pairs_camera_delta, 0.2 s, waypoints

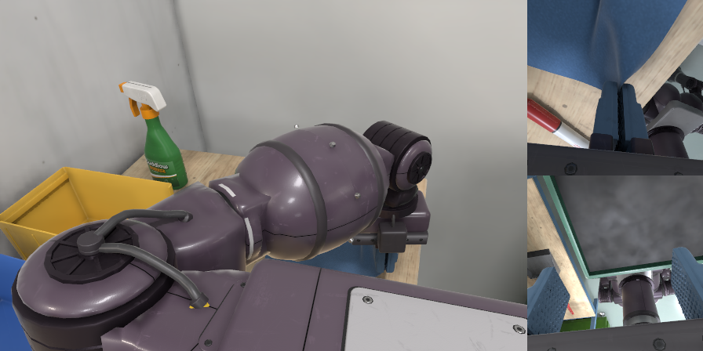R 617 -23 431, 11 81 58, 93 13 -35, 94. L 173 118 571, 11 82 57, 99 -3 -14, 2. Camera 1385, -11 -81 -57

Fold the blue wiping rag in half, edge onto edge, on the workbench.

R: position x=+0 y=+1 z=+1 rotation rx=-0.1 ry=+0.0 rz=+0.0 | L: position x=-24 y=-25 z=-9 rotation rx=-2.1 ry=+1.7 rz=+1.8 grip=-2
